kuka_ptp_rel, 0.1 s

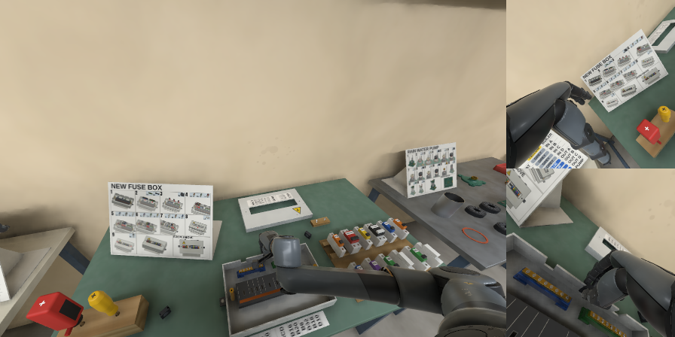R joints 17 59 -61 124 5 -65 77, 467 -157 887, 0 0 -100, 100 1 0, 7, tips 17 35 123, 25 59 124, 6 59 124, -14 43 56. L joints -21 73 49 122 91 -84 2, 431 466 1223, 0 0 -100, -97 26 0, 96, tips 17 13 122, 29 -106 123, 6 -107 125, -18 -107 121. Torso joints 752. Base. Head -14 34. Camera 136 -22 1526, 80 -20 -56, -25 -97 0

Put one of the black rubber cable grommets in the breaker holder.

R: PTP_REL {A1 0.31, A2 0.09, A3 -0.59, A4 -0.32, A5 -0.21, A6 0.32, A7 0.48}
R: GRIP(0.0)
L: PTP_REL {A1 -0.06, A2 -0.08, A3 -0.04, A4 0.06, A5 -0.07, A6 0.06, A7 -0.03}
